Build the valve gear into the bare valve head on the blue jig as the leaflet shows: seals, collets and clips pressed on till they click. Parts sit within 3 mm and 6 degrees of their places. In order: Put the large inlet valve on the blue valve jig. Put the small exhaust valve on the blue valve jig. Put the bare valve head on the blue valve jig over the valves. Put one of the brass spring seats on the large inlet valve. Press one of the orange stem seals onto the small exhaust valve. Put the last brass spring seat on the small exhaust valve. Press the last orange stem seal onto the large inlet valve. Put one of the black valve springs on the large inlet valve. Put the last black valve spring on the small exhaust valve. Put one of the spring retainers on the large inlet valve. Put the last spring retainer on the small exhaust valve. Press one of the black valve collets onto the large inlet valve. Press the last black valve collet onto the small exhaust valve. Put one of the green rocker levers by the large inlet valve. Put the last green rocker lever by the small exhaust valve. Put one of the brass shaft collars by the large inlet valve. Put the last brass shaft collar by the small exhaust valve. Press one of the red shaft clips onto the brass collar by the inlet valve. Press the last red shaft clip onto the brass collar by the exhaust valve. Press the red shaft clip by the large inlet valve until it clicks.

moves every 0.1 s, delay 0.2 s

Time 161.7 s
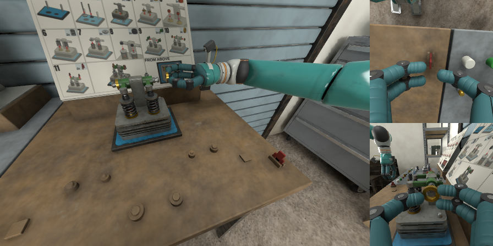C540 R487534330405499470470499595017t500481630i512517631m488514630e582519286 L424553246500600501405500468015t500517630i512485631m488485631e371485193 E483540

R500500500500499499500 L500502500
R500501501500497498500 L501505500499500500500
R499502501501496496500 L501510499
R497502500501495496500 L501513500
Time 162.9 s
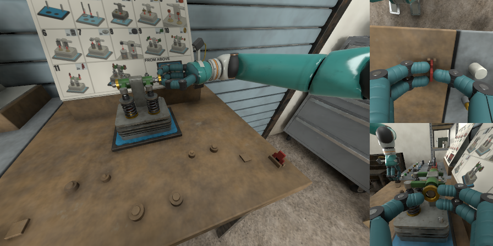C540 R481535328408506462462501592017t500481630i512516631m488514630e575516289 L424561246500600500405500469002t500510630i512491631m488491631e372490194 E483540

R494500498 Lt500499498i500501499m500501499
R496500499 Lt500497496i500503497m500503497
L500498499t500495495i500505496m500505496
L500494499m500504497
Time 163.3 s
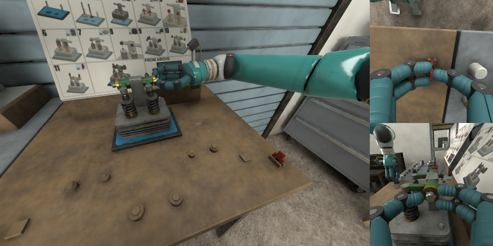C540 R479535327408506461461501592017t500481630i512517630m488514630e574517289 L424561246500600500405500469000t500509630i512493631m488493631e372490194 E483540

L499489500t500494497m500505498
L499487500
L499489500
L500492500
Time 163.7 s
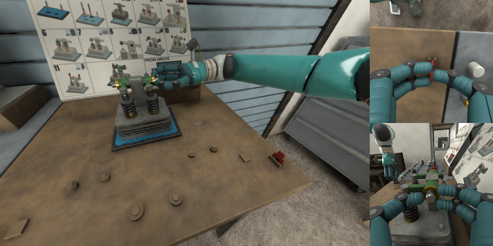C540 R478535327408506462462501592017t500481630i512516630m488514630e574516289 L424558245500600500405500469000t500509629i512493630m488493630e372488193 E483540

hold
hold
L500500500
hold
